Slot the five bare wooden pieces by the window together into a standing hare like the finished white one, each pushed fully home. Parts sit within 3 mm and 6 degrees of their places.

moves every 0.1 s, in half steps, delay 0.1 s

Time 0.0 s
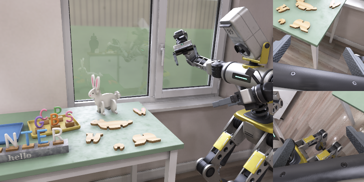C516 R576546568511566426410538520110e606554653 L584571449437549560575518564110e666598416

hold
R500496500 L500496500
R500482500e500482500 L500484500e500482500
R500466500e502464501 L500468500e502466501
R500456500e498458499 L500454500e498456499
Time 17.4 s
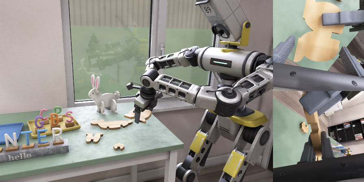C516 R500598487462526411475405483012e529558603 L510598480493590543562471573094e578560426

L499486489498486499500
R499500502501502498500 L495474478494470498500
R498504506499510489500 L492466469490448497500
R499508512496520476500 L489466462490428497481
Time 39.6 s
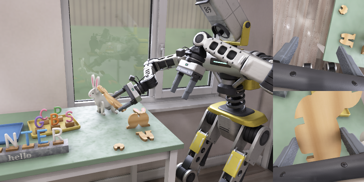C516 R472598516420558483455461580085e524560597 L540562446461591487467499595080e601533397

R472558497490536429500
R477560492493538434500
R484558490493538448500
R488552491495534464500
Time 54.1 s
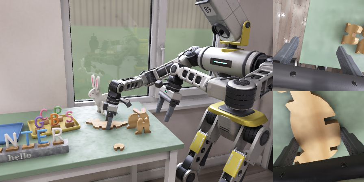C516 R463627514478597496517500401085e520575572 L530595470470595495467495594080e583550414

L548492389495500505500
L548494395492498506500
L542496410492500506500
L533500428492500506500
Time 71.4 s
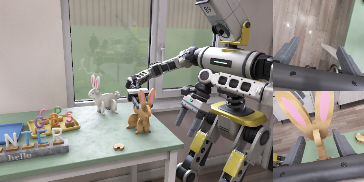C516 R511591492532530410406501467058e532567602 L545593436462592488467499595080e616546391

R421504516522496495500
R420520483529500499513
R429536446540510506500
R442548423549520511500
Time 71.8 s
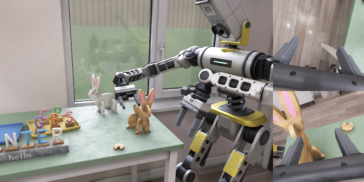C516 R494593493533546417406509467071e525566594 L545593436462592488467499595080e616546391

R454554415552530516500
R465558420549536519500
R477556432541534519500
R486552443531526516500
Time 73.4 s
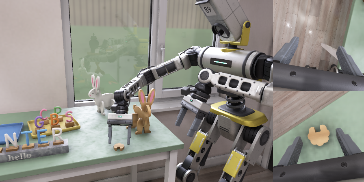C516 R483624459499583444400500502071e515569555 L545593436462592488467499595080e616546391

R502508494
hold
R500500500
R500500500500500500461
hold
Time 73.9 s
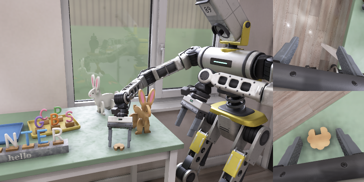C516 R483626458499583444400500502071e516570553 L545593436462592488467499595080e616546391

hold
hold
hold
hold
R498484506500504494500
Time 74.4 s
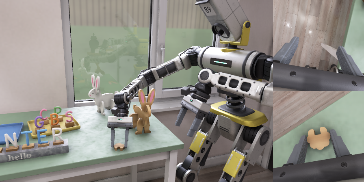C516 R483626458499583444400500502047e516570553 L545593436462592488467499595080e616546391

R501468513498512485500
R504458524496524470500
R507456537493534455500
R507456545494542445500
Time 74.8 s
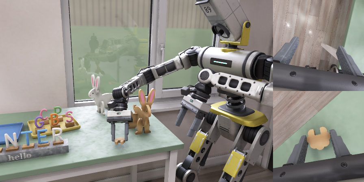C516 R484619462505581441403517515047e515568557 L545593435462592488467499595080e616546391

R508458550495546441500
R509460552495548439500
R509464554498548437500
R510466554502548436500
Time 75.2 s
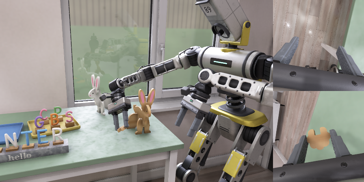C516 R486610474518573434432558545047e516567568 L545593436462592488467499595080e616546391

R512468557504548437500
R512470557506548437500
R511470559506546437500
R511466559508546438500
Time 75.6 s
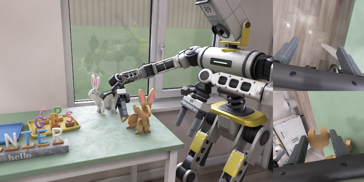C516 R488602486526565428486576563047e518565581 L545593436462592488467499595080e616546391

R515466560510546439500
R517464560511544441500
R519464563513542441500
R520468565516542440500
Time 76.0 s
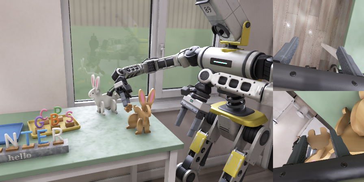C516 R492594500528558423543564564047e523559595 L545593436462592488467499595080e616546391

R522476566516544440500
R524488566517542442500
R524498564519540445500
R523508556517534453500
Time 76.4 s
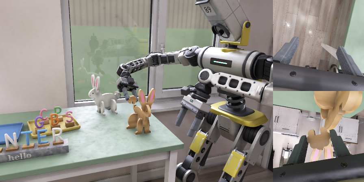C516 R497590515527556421583527548047e531550608 L545593436462592488467499595080e616546391

R519516546514526462500
R513520530510516476500
R508520517505508487500
R504512507
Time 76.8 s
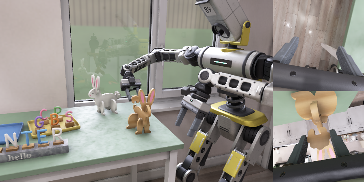C516 R500594523527556422594501534047e536544614 L545593436462592488467499595080e616546391

hold
hold
R500506500500500500500
R500512500
R498514499499500498500
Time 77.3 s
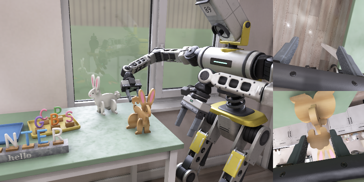C516 R501595524527556422594500533047e536544614 L545593436462592488467499595080e616546391

R498514499
R500516500
R502516501
R500516500
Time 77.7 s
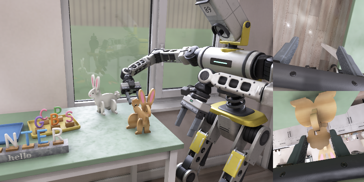C516 R500598524528555422594499533047e536545613 L545593436462592488467499595080e616546391

R500514500
R500514500
R500514500
R500512500
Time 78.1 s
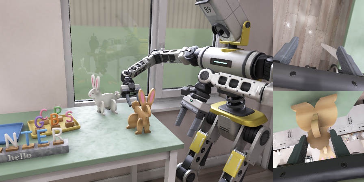C516 R501602524528555422594499533047e535546613 L545593436462592488467499595080e616546391

R500508500
R500506500
R500504500
hold
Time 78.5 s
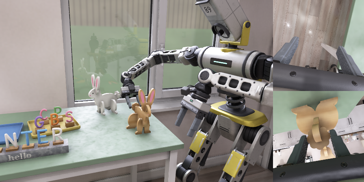C516 R501604524528555422594499533047e535547612 L545593436462592488467499595080e616546391

hold
hold
R500502500502500501514
R500502500502500501513
hold
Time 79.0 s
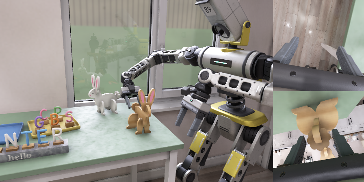C516 R501604524528556422594499533061e535547612 L545593436462592488467499595080e616546391

hold
R499496504
R495488513
R487474526503498503500
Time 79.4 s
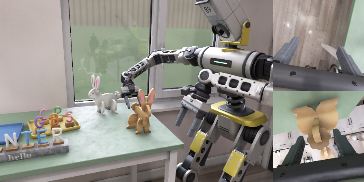C516 R500603525528556422594499533060e535547613 L545593436462592488467499595080e616546391

R481458541513494507500
R475444549527492513520
R470436552542494521500
R465434555551500528500
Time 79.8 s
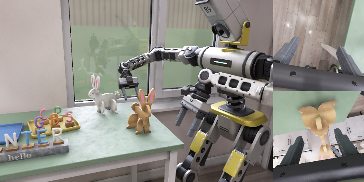C516 R496593534526569432593501537079e537542615 L545593436462592488467499595080e616546391

R460432558552510532500
R458432559549518536500
R459432560544524536500
R465436553535526532500
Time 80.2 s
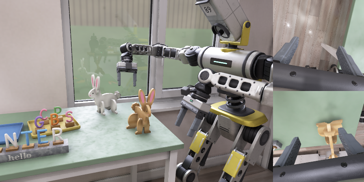C516 R487578547500593463595512530080e539537616 L545593436462592488467499595080e616546391

R472444544526524527500
R479458534519520522500
R486472521512514516500
R493484511506508508500
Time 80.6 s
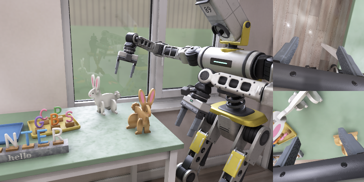C516 R481567556476596483595526517080e540535617 L545593436462592488467499595080e616546391

R497494503503502503500
hold
R500500500
hold
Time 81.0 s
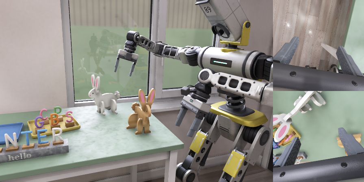C516 R480565557474595485594529516080e540535617 L545593436462592488467499595080e616546391

hold
hold
hold
hold
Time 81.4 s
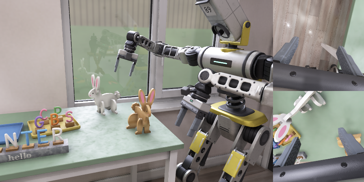C516 R480565557474595485594529516080e540535617 L545593436462592488467499595080e616546391

hold
hold
hold
hold
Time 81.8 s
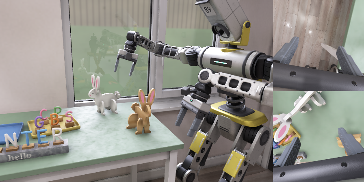C516 R480565557474595485595529516080e540535617 L545593436462592488467499595080e616546391

done
